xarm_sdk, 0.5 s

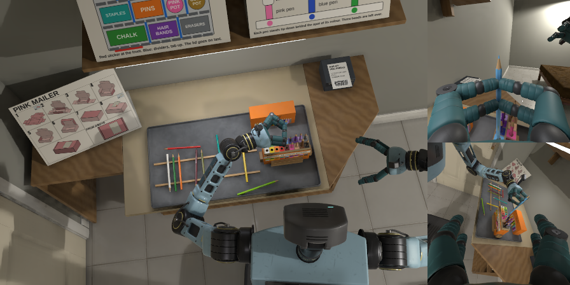R 356 -181 318, 15 88 -45, 87 10 49, 112, tips 19 -66 131, 19 66 131, -19 66 131, -19 -66 131. L 507 48 247, 44 -90 -1, -90 -44 2, 0, tips 19 6 108, 19 -7 108, -19 -7 108, -19 7 108. Base. Camera -169 115 1729, 38 12 -92, 6 -99 -10
right.set_servo_cartesian([356.2, -181.2, 318.0, 132.6, -48.8, 135.9])
right.set_gripper_position(850)
right.move_thumb(18.6, -65.8, 130.7)
right.move_index(18.6, 66.2, 130.6)
right.move_middle(-18.6, 66.1, 131.0)
right.move_ring(-18.6, -65.9, 131.2)
left.set_servo_cartesian([507.0, 47.9, 247.5, 110.3, -88.8, 5.5])
left.set_gripper_position(0)
left.move_thumb(18.6, 6.4, 108.1)
left.move_index(18.6, -6.8, 108.1)
left.move_middle(-18.6, -6.9, 108.1)
left.move_ring(-18.6, 6.6, 108.2)
base.move(0.0, 0.0, 0.0)

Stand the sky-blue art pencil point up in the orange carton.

right.set_servo_cartesian([356.3, -180.9, 318.0, 132.6, -48.8, 135.9])
right.move_index(18.6, 66.1, 130.7)
right.move_middle(-18.6, 66.4, 130.8)
right.move_ring(-18.6, -66.3, 130.6)
left.set_servo_cartesian([507.7, 47.5, 243.5, 193.1, -90.0, -77.1])
left.move_thumb(18.6, 1.0, 104.1)
left.move_index(18.6, 1.9, 101.1)
left.move_middle(-18.6, 0.2, 102.7)
left.move_ring(-18.6, -0.6, 102.8)
base.move(0.0, -0.1, 0.0)
